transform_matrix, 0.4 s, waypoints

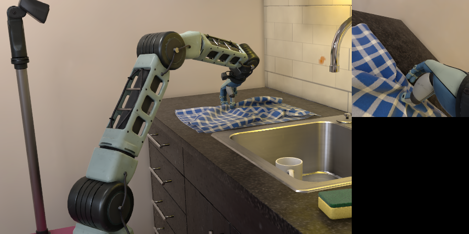R 832 407 929, 0 1 -100, -11 99 1, 34, tips 13 13 104, 20 59 105, 5 59 105, -9 33 55, -18 33 50. Camera 120 -1283 1328, 28 93 -23, 95 -30 -6
matrix: -0.994 -0.112 -0.001 0.832 -0.112 0.994 0.013 0.407 0.000 0.013 -1.000 0.929; gripper: 0.034; thumb: 0.013 0.013 0.104; index: 0.020 0.059 0.105; middle: 0.005 0.059 0.105; ring: -0.009 0.033 0.055; little: -0.018 0.033 0.050

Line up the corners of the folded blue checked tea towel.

matrix: -0.994 -0.113 -0.002 0.831 -0.113 0.994 0.015 0.407 0.000 0.015 -1.000 0.934; gripper: 0.026; thumb: 0.013 0.019 0.104; ring: -0.009 0.034 0.056; little: -0.018 0.033 0.049
